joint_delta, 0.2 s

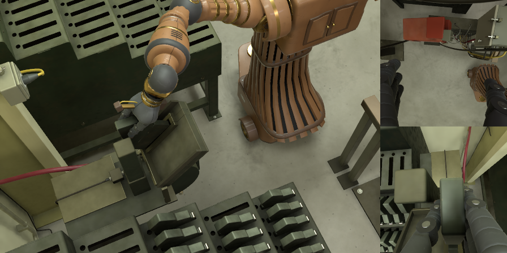R joints 0 126 58 95 -93 148, 378 -815 1337, 1 -51 -86, -100 0 -1, 21, tips 0 -7 154, 23 33 158, 0 32 158, -23 32 158. L joints 21 115 72 -70 108 -108, 361 683 1294, 17 1 -98, 0 -100 -1, 126, tips 0 76 145, 23 -74 147, 0 -74 147, -23 -74 147. Torso joints 692. Camera 1061 -843 2698, -41 12 -90, 38 92 -5

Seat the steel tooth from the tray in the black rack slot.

R500539497458509492485t500565453i500453488m500447485r500456491 L501499501499500500500 T501
